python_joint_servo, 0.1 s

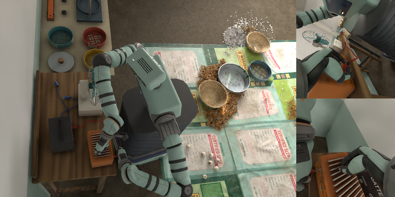R joints 143 14 -96 85 112 -64 97, 440 217 129, -11 4 -99, 88 47 -8, 6, tips 12 29 104, 18 48 105, 4 48 104. L joints 3 73 18 132 143 -81 -44, 359 242 40, 17 -27 -95, 15 96 -24, 4, tips 16 -27 91, 15 -48 92, 5 -38 53. Torso joints 131. Base. Camera 609 563 1469, -32 -36 -87, -92 34 20
right.servo_j([2.504, 0.242, -1.668, 1.489, 1.956, -1.119, 1.696])
right.gripper.move(0.006)
right.move_thumb(0.012, 0.029, 0.104)
right.move_index(0.018, 0.048, 0.105)
right.move_middle(0.004, 0.048, 0.104)
left.servo_j([0.047, 1.278, 0.313, 2.306, 2.500, -1.418, -0.776])
left.gripper.move(0.004)
left.move_thumb(0.016, -0.027, 0.091)
left.move_index(0.015, -0.048, 0.092)
left.move_middle(0.005, -0.038, 0.053)
torso.move(0.131)
base.move(0.000, 0.000, 0.000)

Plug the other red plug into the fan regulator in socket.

right.servo_j([2.488, 0.229, -1.676, 1.489, 1.932, -1.102, 1.697])
right.gripper.move(0.008)
right.move_thumb(0.012, 0.029, 0.105)
right.move_index(0.018, 0.050, 0.106)
right.move_middle(0.004, 0.050, 0.106)
left.servo_j([0.047, 1.273, 0.302, 2.299, 2.489, -1.417, -0.785])
left.gripper.move(0.000)
left.move_thumb(0.016, -0.032, 0.088)
left.move_index(0.016, -0.043, 0.089)
